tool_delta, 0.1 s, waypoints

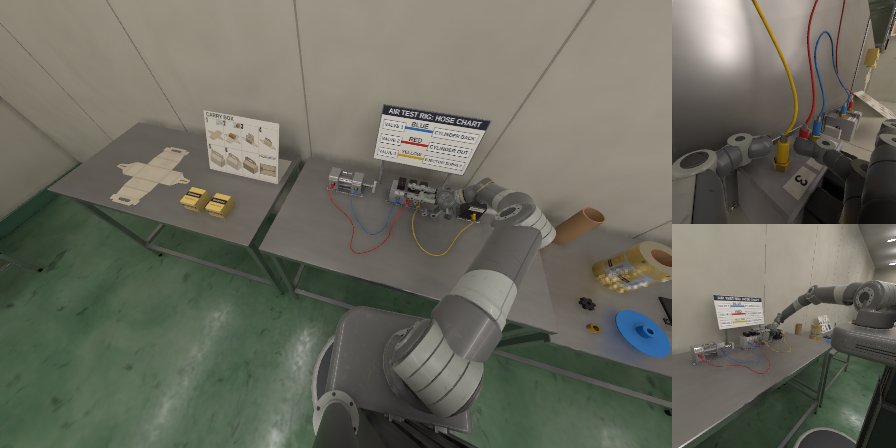R 385 841 661, -73 65 21, -63 -76 16, 24, tips 0 -25 157, 30 123 159, 0 22 160, -30 124 158. Base. Camera 888, 0 83 56, 100 0 0

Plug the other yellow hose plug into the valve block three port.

R499500499501500502502t500500501i500501499m500502500r500501499 B500500500
